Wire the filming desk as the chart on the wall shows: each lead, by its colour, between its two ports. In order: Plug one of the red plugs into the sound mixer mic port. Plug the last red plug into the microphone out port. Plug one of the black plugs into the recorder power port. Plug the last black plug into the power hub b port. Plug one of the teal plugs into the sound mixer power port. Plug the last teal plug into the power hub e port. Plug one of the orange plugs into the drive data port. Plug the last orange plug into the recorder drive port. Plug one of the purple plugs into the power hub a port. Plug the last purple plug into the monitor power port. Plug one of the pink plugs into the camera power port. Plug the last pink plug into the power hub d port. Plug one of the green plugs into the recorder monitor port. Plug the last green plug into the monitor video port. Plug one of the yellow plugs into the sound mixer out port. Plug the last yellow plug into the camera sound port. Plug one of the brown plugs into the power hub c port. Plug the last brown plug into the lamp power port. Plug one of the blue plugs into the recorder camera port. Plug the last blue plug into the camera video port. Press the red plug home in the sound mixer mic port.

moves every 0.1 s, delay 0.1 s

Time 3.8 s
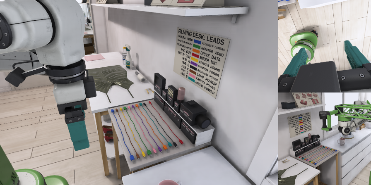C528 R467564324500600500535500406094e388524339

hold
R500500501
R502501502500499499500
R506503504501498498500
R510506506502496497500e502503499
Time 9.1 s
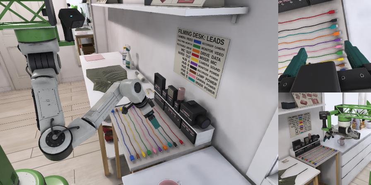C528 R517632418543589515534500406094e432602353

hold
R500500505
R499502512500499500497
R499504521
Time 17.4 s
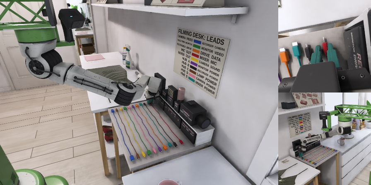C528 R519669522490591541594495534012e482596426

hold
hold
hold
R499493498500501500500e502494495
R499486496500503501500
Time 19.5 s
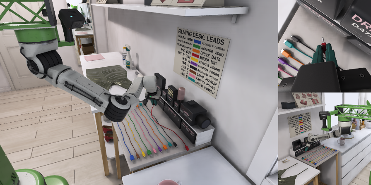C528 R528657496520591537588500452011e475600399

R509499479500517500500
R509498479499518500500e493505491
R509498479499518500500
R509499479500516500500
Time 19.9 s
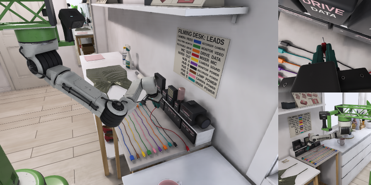C528 R532656487529591530572500431011e472603395

R509499478500515499500
R509499476500515499500
R509500474500513500500e494503490
R510500473500511500500
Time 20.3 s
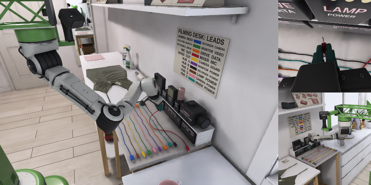C528 R535656477535591524556500417011e468606391

R512499471499510500500
R512499470500508500500
R513500467500507500500e493498485
R514502464500507500500
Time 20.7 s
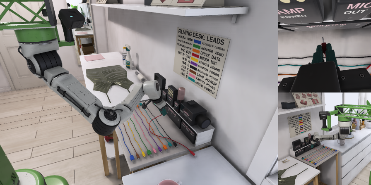C528 R540656464538591519545500411011e465606385

R516504461500507500500
R517504459500506500500e492497485
R517504459500504500500
R517504459500503500500
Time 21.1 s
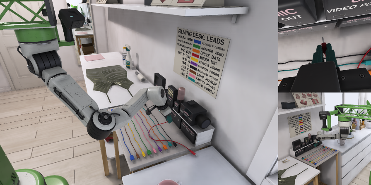C528 R547658446539591516537500407011e461605379

R516505460500502500500
R516505462e496493488
R515505469
R514504476
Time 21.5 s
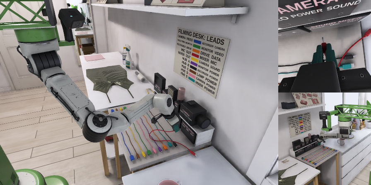C528 R554660430539591515535500406011e459603374

R512503488
R510501497
hold
R501500500
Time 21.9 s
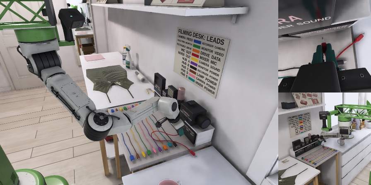C528 R558661427539591515535500406011e461602376

hold
hold
R501500500
R503500501
R504500501
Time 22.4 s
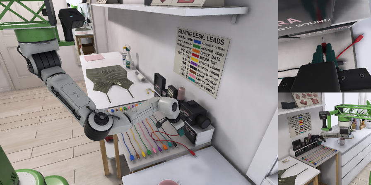C528 R559662427539591515535500406011e461602376

R503500501
R503500501
R503500501
R503499501
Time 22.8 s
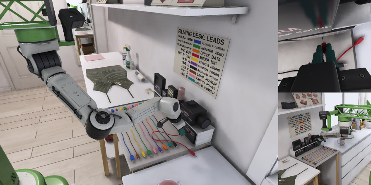C528 R560662428539591515535500406011e462602377

R503499501
R503499501
R503500501
R503500501
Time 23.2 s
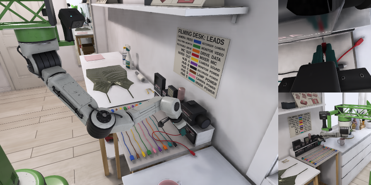C528 R561662428539591515535500406011e463601378

hold
hold
R502500501
R503500501
R504500502
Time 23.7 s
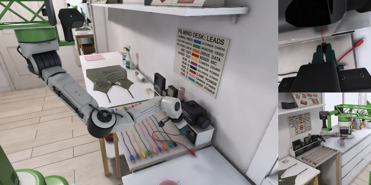C528 R562661429539591515535500406011e464601378

R504500502
R504500502
R505500502
R505500502
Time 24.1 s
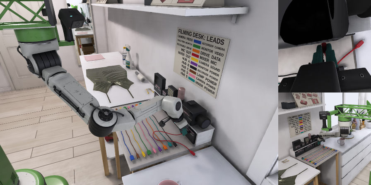C528 R563661429539591515535500406011e465600379

R505500502
hold
R504500501
hold
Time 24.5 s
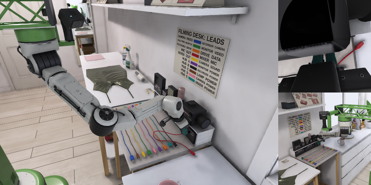C528 R563661429539591515535500406011e465600380

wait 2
R502500501
R501500500
R500500500
R499500499
hold
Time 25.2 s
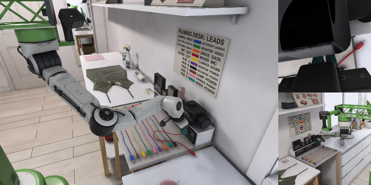C528 R563661429539591515535500406011e465601380

hold
R499500500500500500514
R500500500500500500512
hold
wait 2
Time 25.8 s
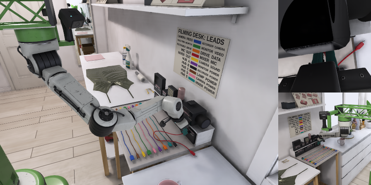C528 R563662429540590515535500406012e465601380

hold
hold
hold
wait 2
R497494499e500495495
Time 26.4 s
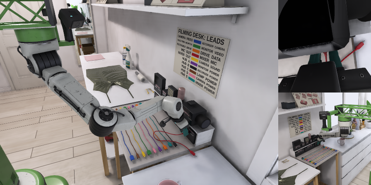C528 R563662429540591515535500406023e465601380

R495489498
R493486496
R492488496500502501500
R493492495500505502500
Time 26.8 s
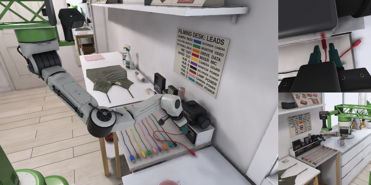C528 R561657428539591515534500406023e463599376

R495495493500507503500
R496498490501511504500
R498498489501514505500
R499499489502515506500
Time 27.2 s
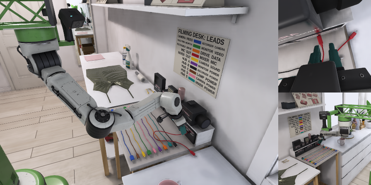C528 R559655424536593510519503402023e463599376

R499498488502516506504
R500499487502517505500e503497502
R501499488503517505500
R502500489503515505500
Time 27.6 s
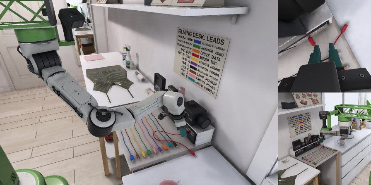C528 R559655419531595505494507400023e464598377

R502501491503514504504
R503501491503513504497
R503501490503513503500
R504501490503513503500
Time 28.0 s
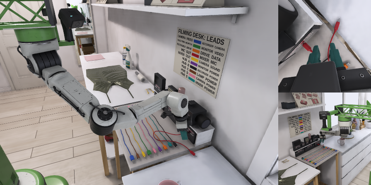C528 R560656414526596504474511404027e466598379

R504503490503513503507
R504503490503513502500
R504503490504513502500e502499501
R504503490504513502500
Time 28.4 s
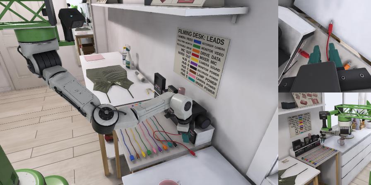C528 R562657410523597505455515412024e467598381

R504504491504513502500
R504506492504512502500
R505507491504512502500
R506508491504513502500
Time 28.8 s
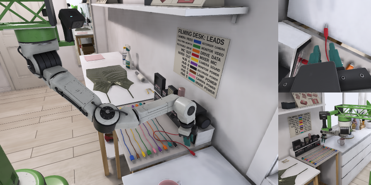C528 R564660406521598507439518423024e468599383

R506510492504512502500
R506514494504511502500
R506516496503509502500
R505512498502506501500
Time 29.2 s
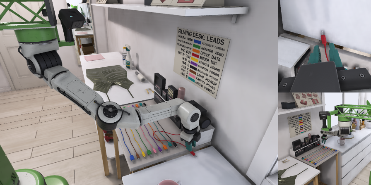C528 R566665404519598509427520435024e470599387

R504507499502504500500
R502503500501502500500
R500501500
hold
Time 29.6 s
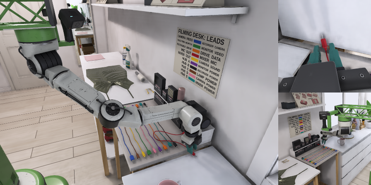C528 R568667403519598510424521438024e471599389

hold
R500502500
R500504500499499501500
R501508501498498502500
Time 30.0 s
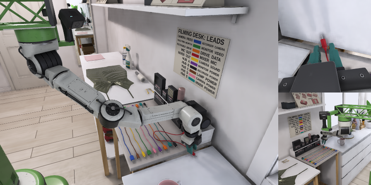C528 R567668403518598509425520437024e472599390

R502510501498498502503
R502510501498498502500
R502509501498498502500
R501506501498499501497
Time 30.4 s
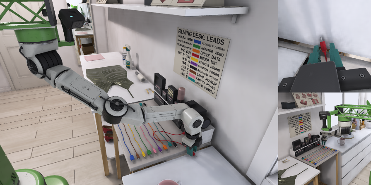C528 R568673404515599507426516434027e475598396

R501503501
R500501501499499500500
hold
R500500499500500500500
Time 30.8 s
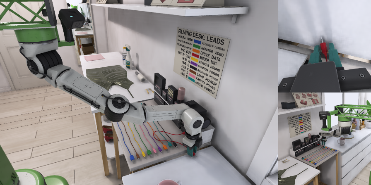C528 R569674404515599506427515434022e476598398

hold
R500499500
hold
hold
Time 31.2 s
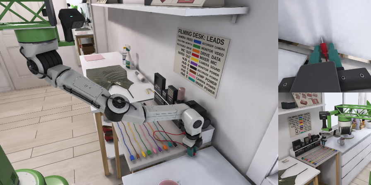C528 R569674404515599506426515434022e476597398

hold
R500500500500500500478
hold
hold
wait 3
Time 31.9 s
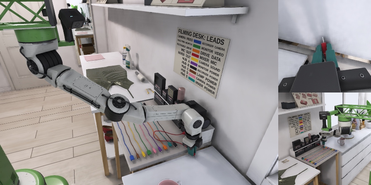C528 R569674404515599506426515434011e476597398

hold
hold
R498493499498499499500e496499488
R496486498497498497500
R494479498495497496500
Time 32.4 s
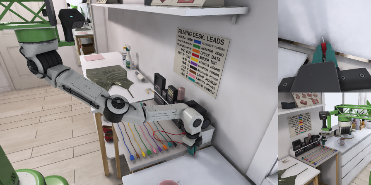C528 R568671403517599503428514432011e474598393

R492475500494495495500
R489472503493492495500
R487473505493489496500
R487475509493487496500
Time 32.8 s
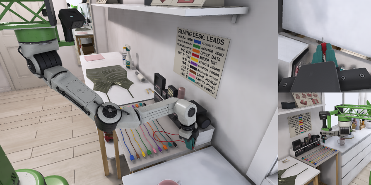C528 R564660405524597496437512423011e467600383

R486477512494486496500e491497483
R486480515494486497500
R488482516495486497500
R491484516496486497500
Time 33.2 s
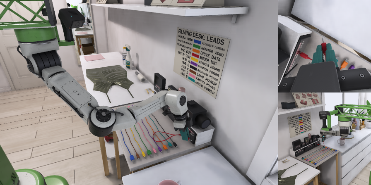C528 R558651411530595493455508411011e464599377

R493485517496486497500
R494487517496485497500
R493488517497485497500e499494493
R493488518497485497500
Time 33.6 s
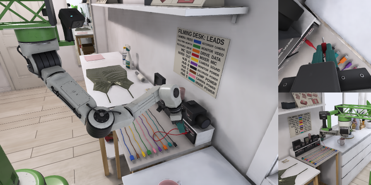C528 R555645418536593495476504403011e463597374

R493489519497484497500
R492491521498484497500
R492491522499485497500
R491493524499485498500e501496498
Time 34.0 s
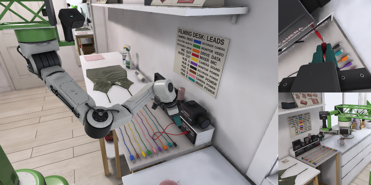C528 R552641427541591501499501400011e462596373

R490496526499485499500
R489498529499486499500
R489499533500486499500
R490502538501485500500e508498510
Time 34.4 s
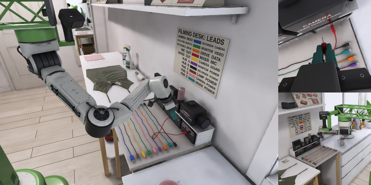C528 R548640439542591508520500402011e464596374

R491504541501486501500
R494505537500491500500
R497505531500495500500
R501504521
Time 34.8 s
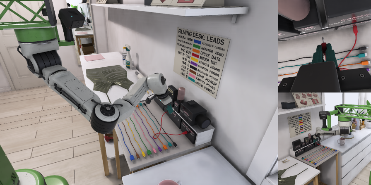C528 R546642455539591514534500406011e468596381

R503503512
R503502505
R501500502
hold
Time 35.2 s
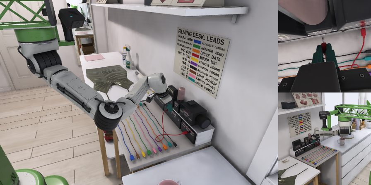C528 R547643459539591515535500406011e470596383

hold
R501500500
R502500500
R504499501e503495500
R505499501
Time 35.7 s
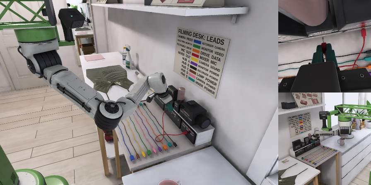C528 R547643459539591515535500406011e470595384

R504500501
R504499501
R503499502
R503499502
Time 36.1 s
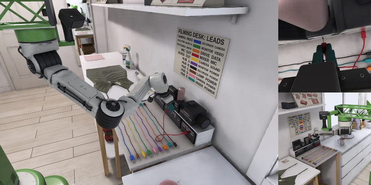C528 R549643459539591515535500406011e471595385

R504500501500500499500
hold
R504499501
R504499501
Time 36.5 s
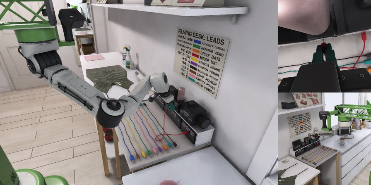C528 R550643460539591515535500406011e472594386

R505500501
R505500501
R505500501
R505500501
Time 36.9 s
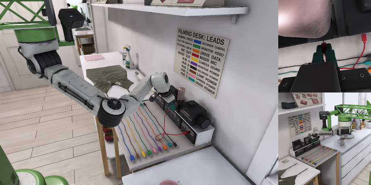C528 R551643460539591515535500406011e472594386

R505500501
hold
hold
R503500500
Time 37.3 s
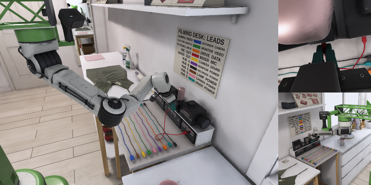C528 R552643460539591515535500406011e473594387

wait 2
R502500499
R501500499
R500500499
R499500499
hold
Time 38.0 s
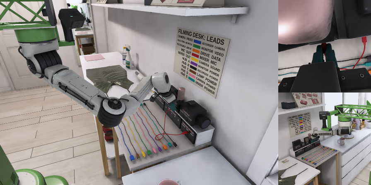C528 R552643460540591515535500406011e473594387

hold
hold
R499500498500500500514
R500500499500500500511
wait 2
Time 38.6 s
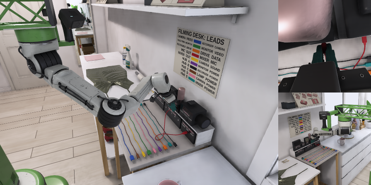C528 R552643460540590515535500406019e472595386

hold
hold
hold
hold
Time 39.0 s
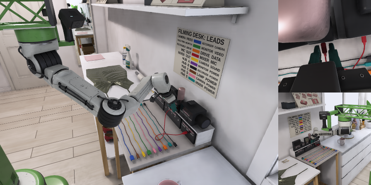C528 R552643460540590515535500406022e472595386

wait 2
R497493499
R494487498
R490486499500499500500
R486489503500497501500
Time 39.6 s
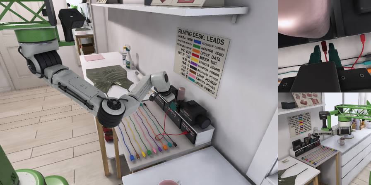C528 R550640460540590515535500406022e472594385

R478493515500492501500e500496497
R472497528500487500503
R472500534500484500500
R476501533500483500500e505498508
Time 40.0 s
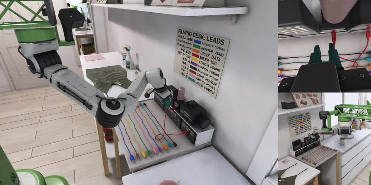C528 R540637468537591521548500412022e472593385

R481500528500484500500
R485500522500485500496
R487501520500485500500
R488503518500485500500
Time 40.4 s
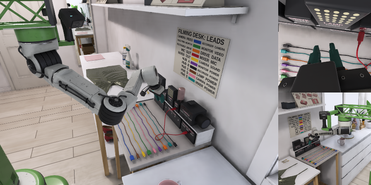C528 R533638479531591528567500426025e474592388

R488504517500486500506
R488505516500486500500
R489506515500485500500e504496505
R490507514500485500500
